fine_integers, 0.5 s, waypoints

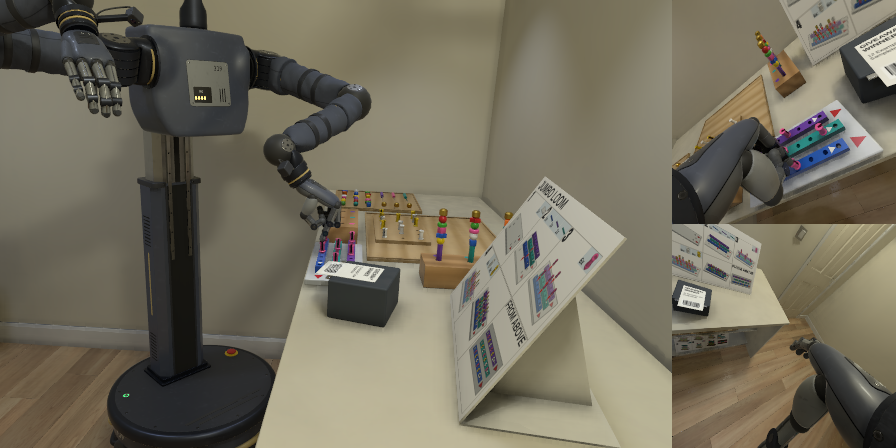R 415 -400 352, 0 0 -100, 98 -18 0, 96, tips 15 -30 113, 21 123 113, 4 124 114, -13 124 110, -29 118 91. L 515 44 73, 0 0 -100, -69 -72 0, 0, tips 21 -44 80, 18 -46 124, 6 -43 75, -10 -40 67, -22 -38 60. Base. Camera 1311 -761 410, -66 70 -26, 72 69 4
41451,-40015,35168,24083,20136,-12,9600,1489,-2991,11271,2128,12294,11327,421,12397,11442,-1259,12411,11004,-2893,11840,9105,51456,4367,7349,29124,-11723,95,0,2108,-4377,8032,1757,-4559,12378,641,-4343,7473,-1031,-4032,6651,-2209,-3841,6001,0,0,0

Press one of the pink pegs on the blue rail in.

41487,-40013,35135,24085,20135,-22,9600,1481,-3017,11250,2130,12341,11281,425,12346,11422,-1253,12393,11052,-2922,11958,8977,51339,4624,6961,29109,-11725,-3,0,2089,-4366,8056,1668,-4898,12455,643,-4343,7464,-1034,-4033,6638,-2217,-3842,6058,-1,0,4
